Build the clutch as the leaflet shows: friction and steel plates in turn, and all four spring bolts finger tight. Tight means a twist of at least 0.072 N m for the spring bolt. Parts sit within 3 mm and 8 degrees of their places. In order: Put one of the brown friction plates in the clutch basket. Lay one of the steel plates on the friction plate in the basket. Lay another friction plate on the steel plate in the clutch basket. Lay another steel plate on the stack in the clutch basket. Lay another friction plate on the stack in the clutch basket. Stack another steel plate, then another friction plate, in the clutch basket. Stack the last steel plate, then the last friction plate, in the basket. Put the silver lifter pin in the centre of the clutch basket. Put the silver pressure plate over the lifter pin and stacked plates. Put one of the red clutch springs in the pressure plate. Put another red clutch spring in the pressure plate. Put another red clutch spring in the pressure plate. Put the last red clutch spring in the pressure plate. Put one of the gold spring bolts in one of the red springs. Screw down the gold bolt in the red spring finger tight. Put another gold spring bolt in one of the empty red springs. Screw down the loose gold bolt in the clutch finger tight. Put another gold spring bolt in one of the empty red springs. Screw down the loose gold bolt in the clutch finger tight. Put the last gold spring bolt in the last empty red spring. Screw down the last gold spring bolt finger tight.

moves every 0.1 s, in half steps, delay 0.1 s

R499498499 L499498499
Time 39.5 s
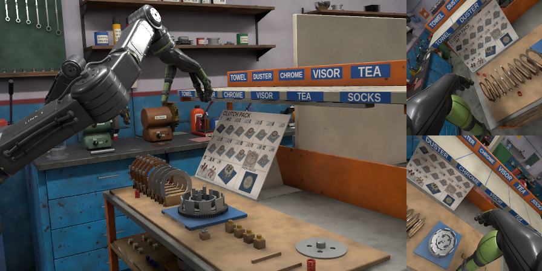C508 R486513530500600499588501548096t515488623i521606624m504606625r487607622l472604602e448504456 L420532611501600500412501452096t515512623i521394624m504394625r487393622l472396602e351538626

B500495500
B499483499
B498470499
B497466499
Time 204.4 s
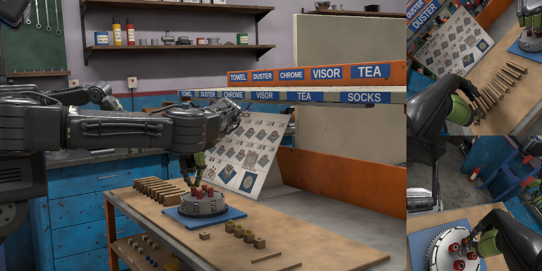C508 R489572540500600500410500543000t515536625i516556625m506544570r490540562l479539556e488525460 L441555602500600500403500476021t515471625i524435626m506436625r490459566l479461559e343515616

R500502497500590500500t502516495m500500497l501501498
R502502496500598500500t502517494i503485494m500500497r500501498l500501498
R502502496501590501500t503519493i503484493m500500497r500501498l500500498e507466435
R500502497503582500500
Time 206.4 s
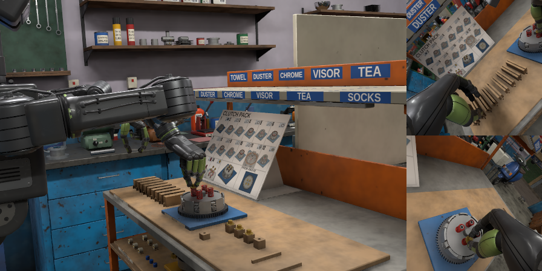C508 R489572538500600500583500445000t513536625i519555625m507545563r490543556l478542551e481508479 L441555602500600500403500476021t515471625i524435626m506436625r490459566l479461559e343515616

R499502499500606500500e466528554
R497502497500604500500t507519493i500484494e465514550
R499502499500570500500
hold
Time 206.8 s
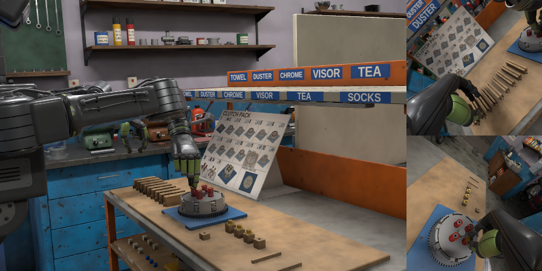C508 R489572539500600500512500401000t514536624i516556626m507545563r490543556l478542551e473510492 L441555602500600500403500476021t515471625i524435626m506436625r490459566l479461559e343514616

hold
hold
R500500497501496501500t504516495i502487495
R502500496501484501500t502507498i501494498
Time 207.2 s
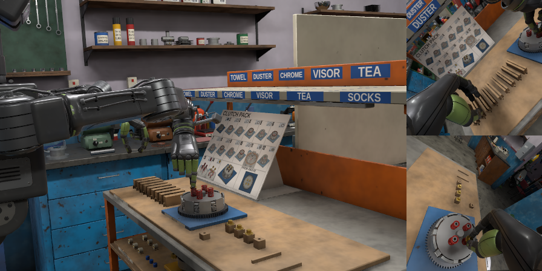C508 R489572539500600500507500400000t515536625i516556626m507545563r490543556l478542551e472511492 L441555602500600500403500476021t515471625i524435626m506436625r490459566l479461559e343514616

R500500494500450500500t500499500i500501500e515498481
R502500496501416499500t500497500i500503500e526496464
R503498497501402499500t499496500i499505500
R502498496501400499500t499494499i499507499m500498503r500499502l500499501
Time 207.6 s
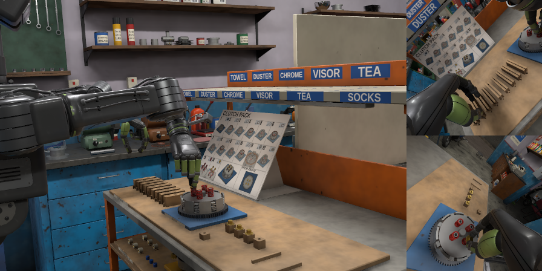C508 R489572539500600500542500409002t516534625i516558626m507545563r490543556l478542551e476510488 L441555602500600500403500476021t515471625i524435626m506436625r490459566l479461559e343514616

R500498497500400500500m500499504r500498506l501498505e525468448
R499498499500400500500t500499500i500503500m500499507l500499504
R499496499500402500500m500500505l500499502e524470435
R500496497500402500500i500499500r500500502l500500502
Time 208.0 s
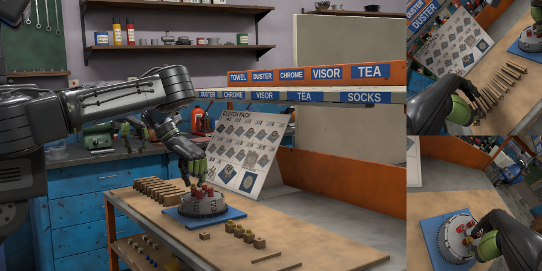C508 R489572539500600500594500465010t515529624i515564625m507544567r490541561l479540555e482503475 L441555602500600500403500476021t515471625i524435626m506436625r490459566l479461559e343515616

R500498497500400500500t500501500m500500502r500500502
R499498499501400501500m500500502r500500502e522496416
R501498499501402501500m500500502r500500502l500500502
R501498499500402500500m500500502r500500502e512504422
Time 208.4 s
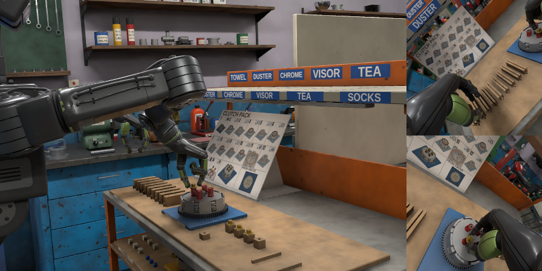C508 R489572539500600499588500548008t515530625i515564625m507543571r490541564l478540557e488500454 L441555602500600500403500476021t515471625i524435626m506436625r490459566l479461559e343514616

R500498500500410500500m499500502
R500496500501420501500l501500501e504504455
R500498497501426501500m500500501
R501498499501434501500
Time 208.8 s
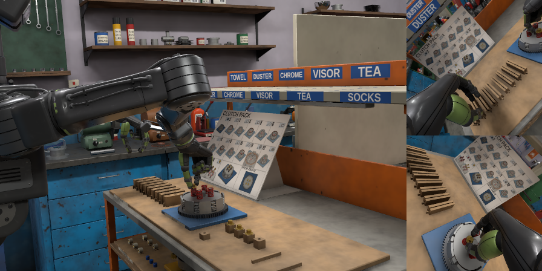C508 R489572539500600499539501592008t515530625i515564625m506543573r490541566l479540559e489501443 L441554602500600500403500476021t515471625i524435626m506436625r490459566l479461559e343514616

R501498499501438501500l500499501
R500498500501438501500e507548493
R499498499501434501500e508580500
R500498497500428500500e505594511 Le501502501
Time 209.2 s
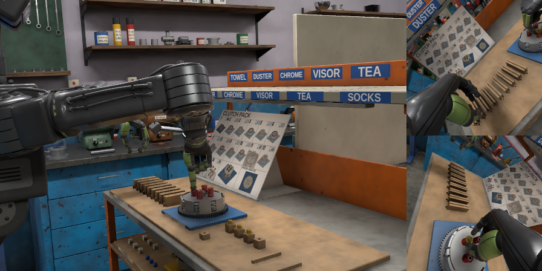C508 R489572540500600500498500600008t515530625i515564625m507543574r490541566l479539560e490506442 L441555602500600500403500476021t515471625i524435626m506436625r490459566l479461559e343514616

R499500496500422500500e499588537
R497500497500412500500
R497500497501402499500
R497500497501400499500
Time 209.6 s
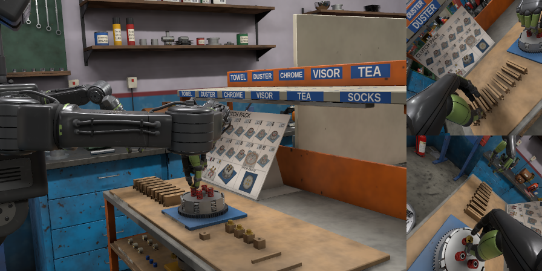C508 R489572539500600500435500576008t515530625i515564625m507543574r490541566l479539560e489524453 L441555602500600500403500476021t515471625i524435626m506436625r490459566l479461559e343514616

R496500498500414500500
R496498498500454500500
R500498497
R502498493499498499500
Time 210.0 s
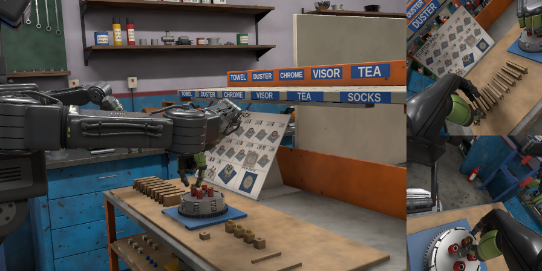C508 R488572540499600501407499537008t515530625i515564625m507543574r490541566l479539560e487525464 L441555602500600500403500476021t515471625i524435626m506436625r490459566l479461559e343514616

hold
hold
Rt500505500i500496500
hold
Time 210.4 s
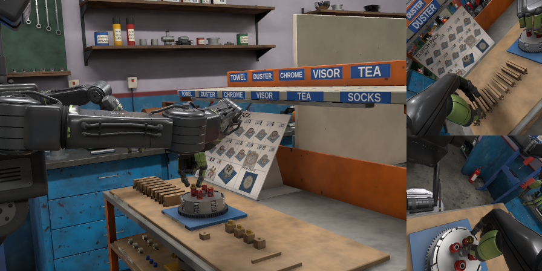C508 R489572539499600500407499536008t515530625i515564625m507543574r490541566l479539560e487525465 L441555602500600500403500476021t515471625i524435626m506436625r490459566l479461559e343514616

R499498499t500505500i501496500
Rt500500499i501496500
Ri500496500
Ri500496500
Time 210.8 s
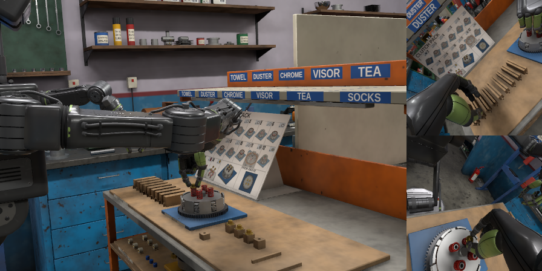C508 R489572539500600500407500536003t515533625i516559625m507543574r490541566l479539560e487525465 L441555602500600500403500476021t515471625i524435626m506436625r490459566l479461559e343514616

Rt500506499i500496499l500500499
Rt501513497i502491496m500500498r500500498l501500498
R502500496500512500500t502518494i503485493m500500497r500500497l501500497
R502500496500540500500t501517494m500500497r500500497
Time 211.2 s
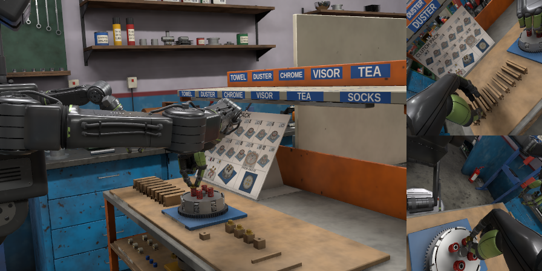C508 R489572540500600500407500537000t515535624i516555625m507543573r490541565l479539559e487525465 L441555602500600500403500476021t515471625i524435626m506436625r490459566l479461559e343514616

R500500497500568497500m500500497r500500497l501500497e516498430
R502500496501590499500i502487495m500500497r500500497
R502500496500596500500t502516495m500500497r500500497l501501498e510486418
R502500496501590501500m500500497r500500497l500500498e507466438
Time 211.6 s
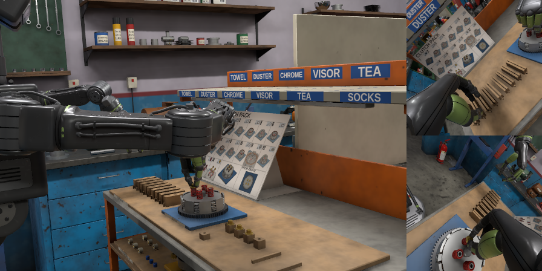C508 R489572539500600500440500580000t514536624i517556625m507543569r490540561l479539555e490525451 L441555602500600500403500476021t515471625i524435626m506436625r490459566l479461559e343515616

R500502497503582500500
R500502497501576499500t503515495m500500497r500501497l500500498
R500500497500572500500e500464489
R500502497500570500500e499458499
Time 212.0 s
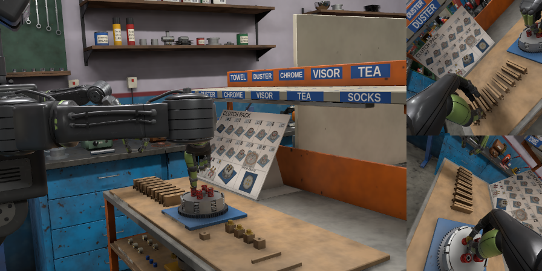C508 R489572539500600500497500600000t514536624i517556625m507544565r490541558l479539553e491517440 L441555602500600500403500476021t515471625i524435626m506436625r490459566l479461559e343515616

R500502497500570500500t504516494m500501498r499501499l500501499
R499502496500574500500
R500502497500578500500
R500502497500588500500m500501499r500502499l500501499
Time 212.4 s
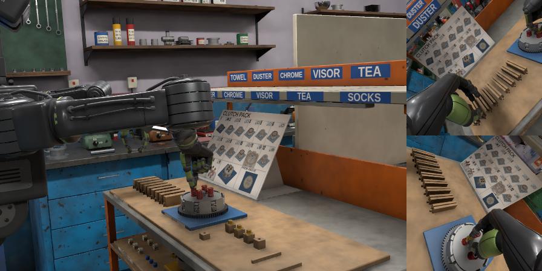C508 R489572539500600500550500587000t515536624i517555625m507544563r490542556l479540552e490511442 L441554602500600500403500476021t515471625i524435626m506436625r490459566l479461559e343515616

R499502496500598500500e494498575
R499502496500604500500
R500502497497606500500
R499500496497606500500e477512597
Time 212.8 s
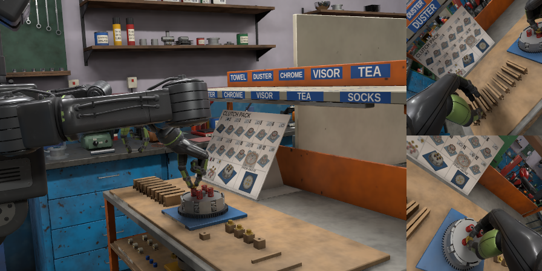C508 R489572539500600501595500530000t515536624i517555625m507545562r490543556l478541551e489511455 L441555602500600500403500476021t515471625i524435626m506436625r490459566l479461559e343515616

R499500496499606501500e472512590
R497502497499606501500t505517494l500501500e465490585
R497502497499604501500e457462585
R497502497497606500500e450458584
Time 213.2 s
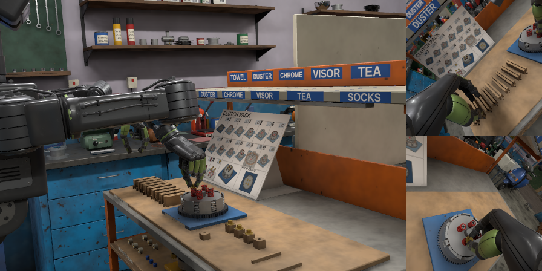C508 R489572539500600501583500445000t515536624i517555625m507545562r490543556l478542551e481508479 L441555602500600500403500476021t515471625i524435626m506436625r490459566l479461559e343515616

R499500499499606501500e462508564
R499500499500604503500e471538550
R499502496500602503500e468520550
R497502497500570500500
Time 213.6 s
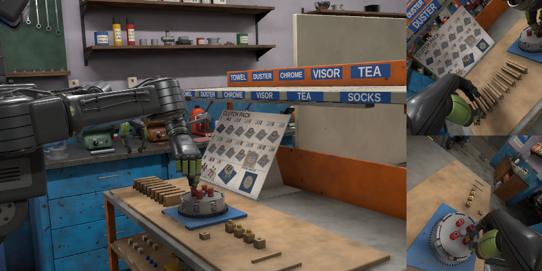C508 R489572539500600500528500404000t515536624i517555625m507545562r490543556l478542551e476510488 L441555602500600500403500476021t515471625i524435626m506436625r490459566l479461559e343515616

R499500499500528500500t506517494i501488495
hold
hold
R499500496501494501500t505514495i502489496
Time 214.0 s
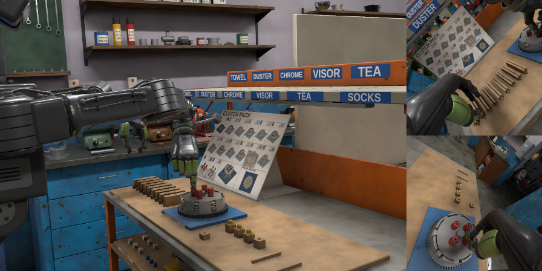C508 R489572539501600500507500400000t516536624i516556625m507545562r490543556l478542551e473511492 L441555602500600500403500476021t515471625i524435626m506436625r490459566l479461559e343514616

R499498496500482503500t502506498i501496498
R500498494500450503500t499499500i500501500e515500481
R502498496501416501500t499497500i500503500
R502498496500402500500t499497500i499504500
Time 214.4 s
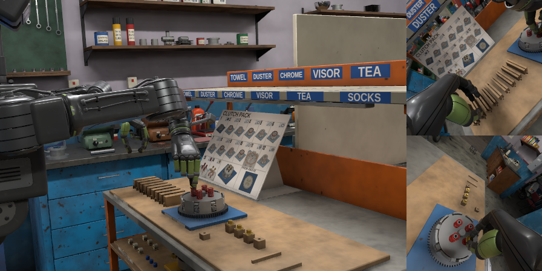C508 R489572539500600500543500410003t516534624i516558625m507545562r490543556l478542551e476509487 L441555602500600500403500476021t515471625i524435626m506436625r490459566l479461559e343515616

R499496496500402500500
R497496497500400500500
R500498497500400500500
R500498497500400500500t500499500m500499503r500498502l501499502e526474434
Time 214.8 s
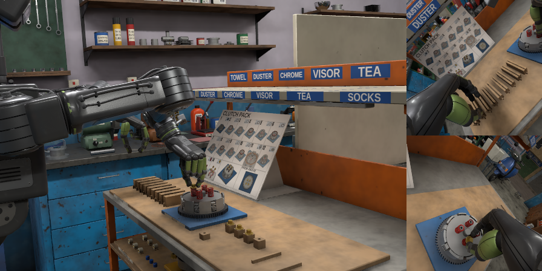C508 R489572539500600500590500456006t515532624i516561625m507545562r490543556l478542551e481505479 L441555602500600500403500476021t515471625i524435626m506436625r490459566l479461559e343515616

R499498499500400500500i500501500m500500504r500499504l500499503
R499498499500402500500m500500504e523484420
R500498500501400501500i500501500m500500504r500499503l501497503
R500498500501400501500m499500504r500497504l501498503
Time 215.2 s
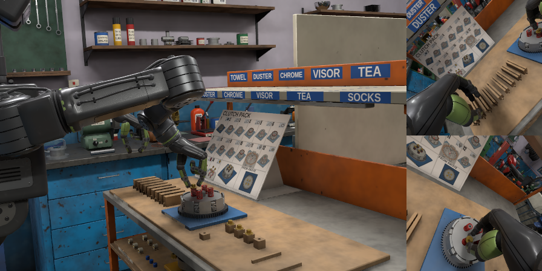C508 R489572539500600499595500530007t515531624i516562625m507545566r490542559l478541554e486500463 L441555602500600500403500476021t515471625i524435626m506436625r490459566l479461559e343515616

R501498499500402500500m500498505r500498504l501500502e512502422
R500498497500410500500r500499503l500500502
R499496499501420501500i500501500m500499504r500500502
R500498500501428501500r500500502l501499502e502504470
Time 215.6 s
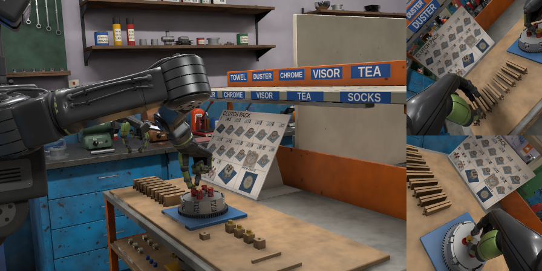C508 R489572539501600499551501586006t515531624i516563625m507543572r490540564l478539557e489501447 L441555602500600500403500476021t515471625i524435626m506436625r490459566l479461559e343515616

R501498499501434501500l501500502
R501498499501438501500m500501501
R500498500501438501500e507548493
R499498499501434501500r500500501l500500501e509578497
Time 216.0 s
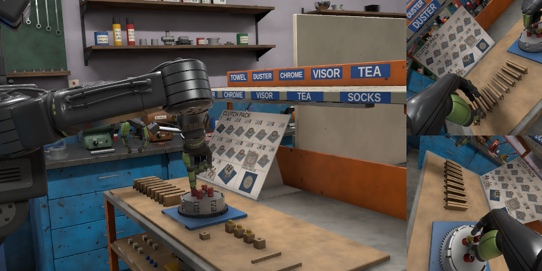C508 R489572539500600500504500600007t515531624i516564625m506543574r490540565l479539559e489503442 L441555602500600500403500476021t515471625i524435626m506436625r490459566l479461559e343515616

R499498496500430500500e505596511 Le504502502
R499498496500422500500e499592534
R499500496500412500500
R497502497500402500500
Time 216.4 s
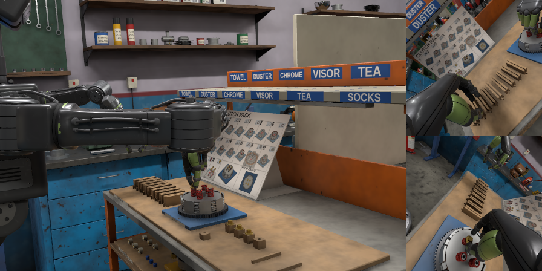C508 R489572539500600500442500582008t515531624i516564625m507544574r490540566l479539560e490524448 L441555602500600500403500476021t515471625i524435626m506436625r490459566l479461559e343515616

R497500500501400499500
R496500498501414499500
R497498497500454500500
R500496497499486499500
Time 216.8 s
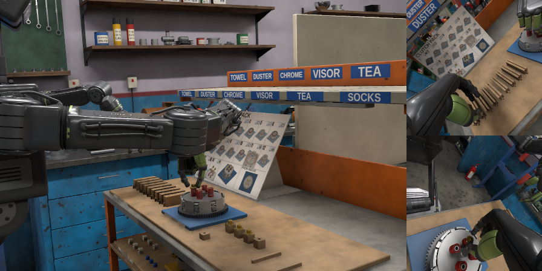C508 R488572540499600501407499537008t515531624i516564625m507544574r490540566l479539560e487525464 L441555602500600500403500476021t515471625i524435626m506436625r490459566l479461559e343515616

hold
hold
hold
Rt500503500i500499500
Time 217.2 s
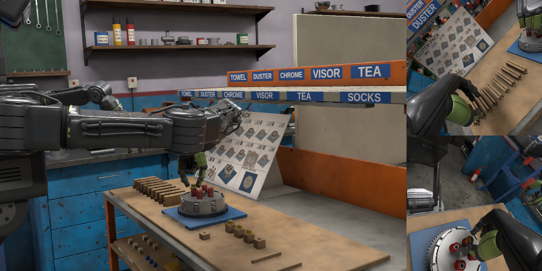C508 R489572539500600500407500536008t515531624i516564625m507544574r490540566l479539560e487525465 L441555602500600500403500476021t515471625i524435626m506436625r490459566l479461559e343515616

Rt500504500i500497500
hold
Rt500504500i500497500
Rt499504500i500497501
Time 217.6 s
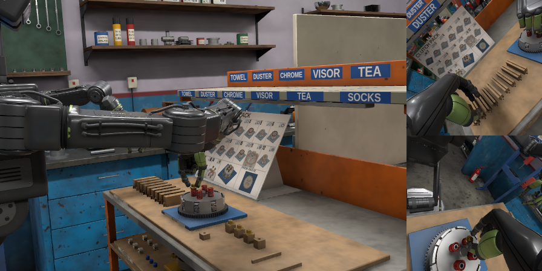C508 R489572539500600500407500536004t516534624i516561625m507544574r490540566l479539560e487525465 L441555602500600500403500476021t515471625i524435626m506436625r490459566l479461559e343515616

Rt499505500i500497501
Rt500499500i501495500
R497500497t500503499i500497499
Rt501510497i501491497m500500498r500501498l500501499
Rt501517494i502486494m500500497r500500497l501500497
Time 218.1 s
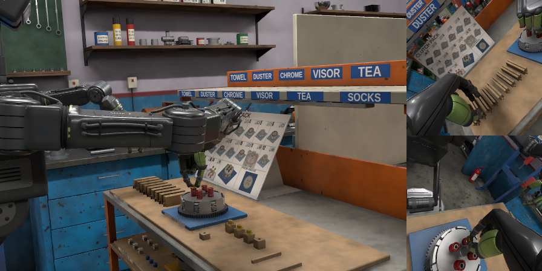C508 R489572539500600500407500536001t515534625i516557626m507544574r490540566l479539560e487525465 L441555602500600500403500476021t515471625i524435626m506436625r490459566l479461559e343515616

Rt502519493i503484493m500500497r500500497l501500497
Ri503485494m500500497r500500497l501500497
R499500496500502500500m500500497r500500497l501500497
R500500497500526500500m500500497r500500497
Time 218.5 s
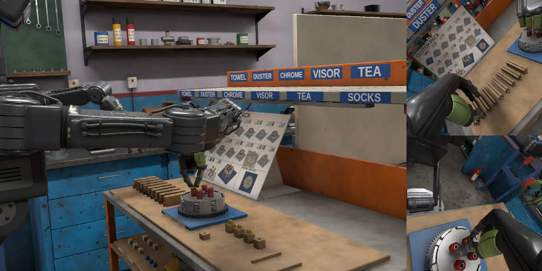C508 R489572539500600500407500536000t515536624i516556625m507544571r490540563l479539556e487525465 L441555602500600500403500476021t515471625i524435626m506436625r490459566l479461559e343515616

R500502497500556500500m500500497r500500497l500500498e514498442
R500502497501580499500
R502502496500592500500m500500497r500501497l500501498
R502502496500592500500
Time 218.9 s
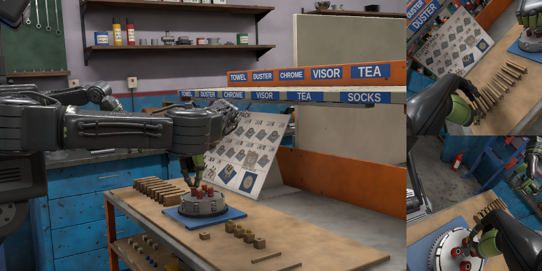C508 R489572539500600500426500567000t514536624i518555625m507544567r490540559l479539554e489524454 L441555602500600500403500476021t515471625i524435626m506436625r490459566l479461559e343515616

R500502497500586500500t504517494m500500497
R500502497500582500500r499501499l500501499e502466459
R502502496501580499500
R502502496501576499500t504518494m500501499r500501499e500482486 Le501502501
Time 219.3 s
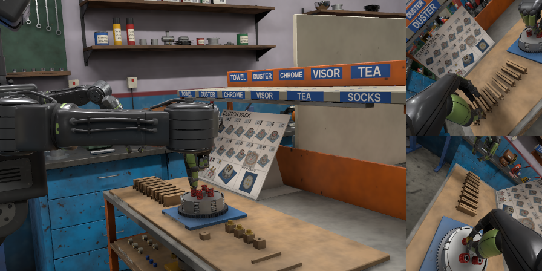C508 R489572539500600499483501599000t514536624i518555625m507544564r490541557l479540552e491520441 L441555602500600500403500476021t515471625i524435626m506436625r490459566l479461559e343515616

R502502496500576500500
R502502496500580500500
R500502497500584500500r499501499l500501499
R499502496500590500500
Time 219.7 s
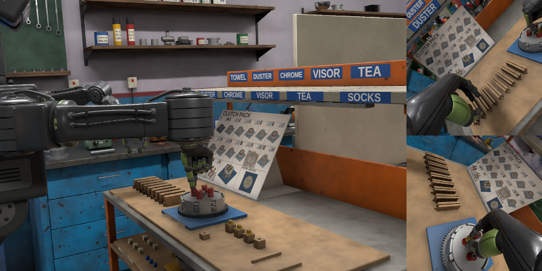C508 R489572539500600500547500588000t515536624i518556625m507545563r490542556l479541551e491517443 L441555602500600500403500476021t515471625i524435626m506436625r490459566l479461559e343515616

R499502496500598500500
R499502496500602500500e491504583
R499502496499602499500
R500502494499600499500e479506591
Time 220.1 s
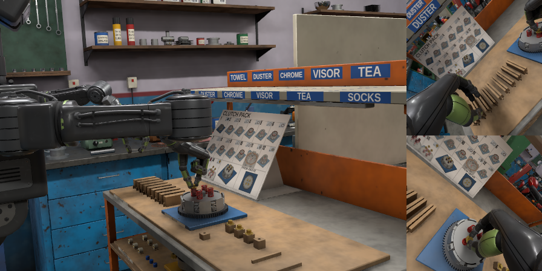C508 R489572539499600501590500543000t514536624i518556625m507545563r490542556l478542550e490517454 L441555602500600500403500476021t515471625i524435626m506436625r490459566l479461559e343515616

R499502496499602501500t505518493i501486494r500501500e474484591 Le499494499
R499502496499602501500e465454591 Le499494501
R499504496497602500500e458438587
R497502494497600500500e454448580
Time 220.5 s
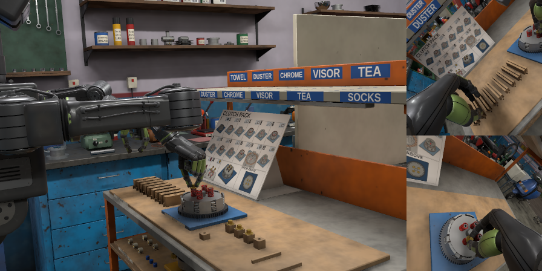C508 R489572539499600501592501460000t514536624i516555625m507545563r490543556l478542550e482509477 L441555602500600500403500476021t515471625i524435626m506436625r490459566l479461559e343515616

R497502497500600500500
R497502497500602500500
R499502496500592500500e472530546
R499502496500554500500
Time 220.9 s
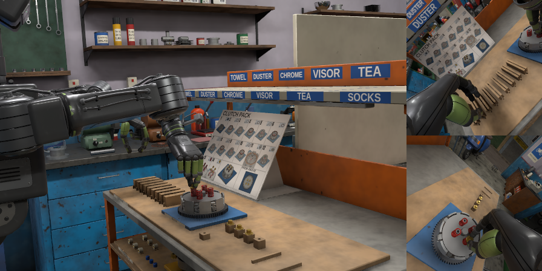C508 R489572539500600500539500408000t514536624i516555625m507545563r490543556l478542550e475511489 L441555602500600500403500476021t515471625i524435626m506436625r490459566l479461559e343515616

Rt507518494
hold
hold
R499500496500494500500t505513496i501491497
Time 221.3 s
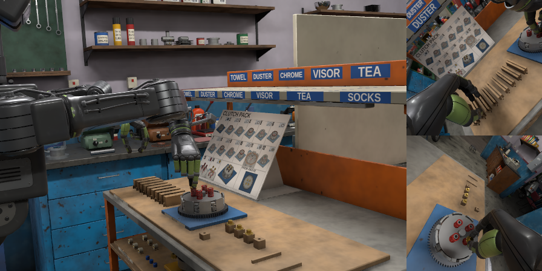C508 R489572539500600500524500403000t514536624i516555625m507545563r490543556l478542550e474511490 L441555602500600500403500476021t515471625i524435626m506436625r490459566l479461559e343515616

R499498496500482500500t501504499i500497499
R499498496500448500500t500499500i500501500
R502498496500412500500t500497500i500503500
R502498496500398500500t500496500i500504500
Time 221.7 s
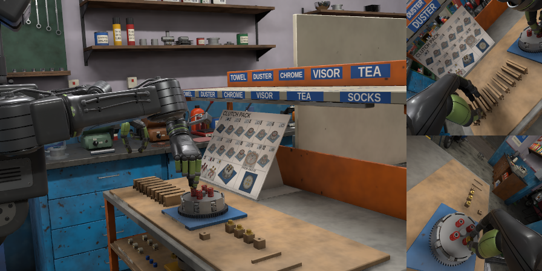C508 R489572539500600500543500410001t514535625i516556625m507545563r490543556l478542550e476510488 L441555602500600500403500476021t515471625i524435626m506436625r490459566l479461559e343515616

R500498497500396500500
R500498497500396500500
R500496497500394500500t499499500m500500501
R500496500500396500500t500499500i499501500m500501503r500499502l500499501e527482419
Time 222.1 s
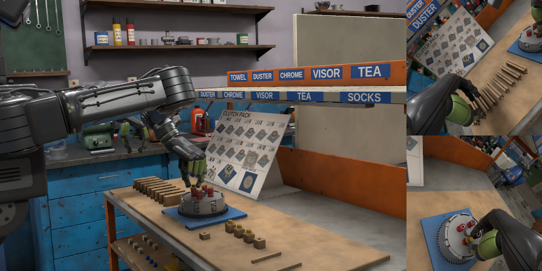C508 R489572538500600500595500468006t514531625i516560625m507545563r490543556l478542550e483504475 L441555602500600500403500476021t515471625i524435626m506436625r490459566l479461559e343515616

R500498500500396500500i499502500m500501504r501496504l501498505e523486417
R499498499501396501500t501500500m500499506r500498506l500499504
R499496499501398501500m500499504r500499503l501498504e515500417
R501498499501404501500t501500500m500498505r500500502l500499504
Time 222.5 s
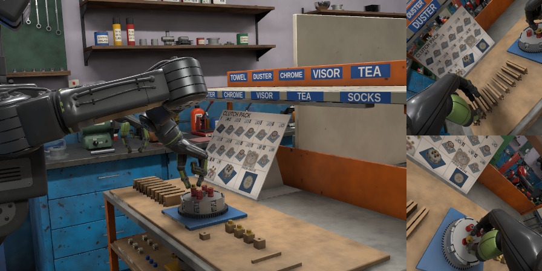C508 R489572539500600499589500546008t514530625i515562625m507545567r490540560l478540554e488501456 L441555602500600500403500476021t515471625i524435626m506436625r490459566l479461559e343514616

R501498499501412501500m499499504r500500502l501499504
R500498500501420501500i500501501r500500502e502502462
R500498500501430501500m500500502r500500502
R501496499501438501500r500500502l500500501
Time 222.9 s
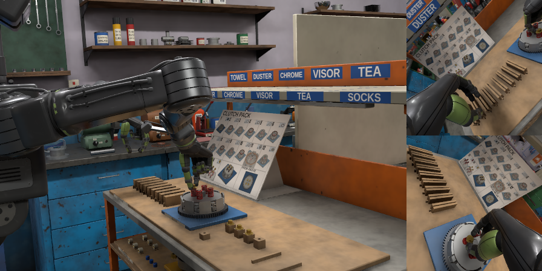C508 R489572539500600499533501594008t515530624i515564626m506543573r490540563l479539559e489502443 L441555602500600500403500476021t515471625i524435626m506436625r490459566l479461559e343514616

R501498499501440501500r500500502
R501500499500436500500r500500502e507558496
R499500499501432499500e507578504
R497500497501436501500e504578516 Le501500501
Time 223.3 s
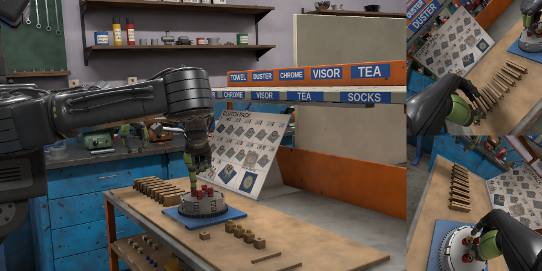C508 R489572539500600499486501599008t515530624i515564626m507543574r490540566l479539560e491513442 L441555602500600500403500476021t515471625i524435626m506436625r490459566l479461559e343515616

R499498499501460501500
hold
R499498496501498499500
hold
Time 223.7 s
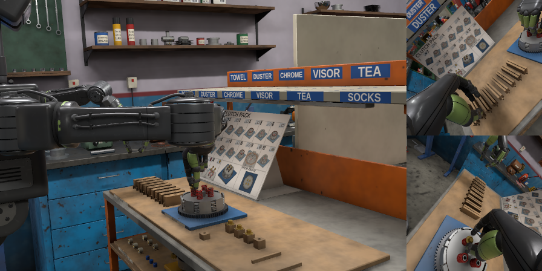C508 R489572540499600500463499593008t515530624i515564626m507543574r490540566l479539560e491519444 L441555602500600500403500476021t515471625i524435626m506436625r490459566l479461559e343515616

hold
hold
hold
R500498497
R502498496499500499500
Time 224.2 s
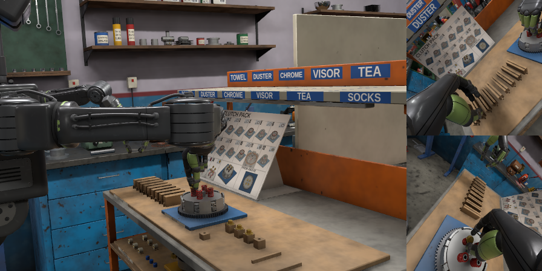C508 R489573539500600501462499593008t515530624i515564626m507543574r490540566l479539560e491519443 L441555602500600500403500476021t515471625i524435626m506436625r490459566l479461559e343515616

hold
R500498497500500500500
hold
R497498497
Rt500505500i500493500
